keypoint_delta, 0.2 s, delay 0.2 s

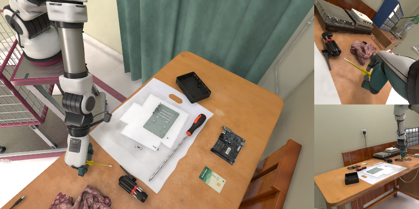R -208 645 211, 0 100 0, -14 0 -99, 3, tips 18 33 106, 19 58 108, 6 45 62, -10 42 56. Camera 692, 4 81 59, 100 -5 0

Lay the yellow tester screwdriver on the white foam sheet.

R520489526496500495504500504t500504498i501494497m500500500r500500500
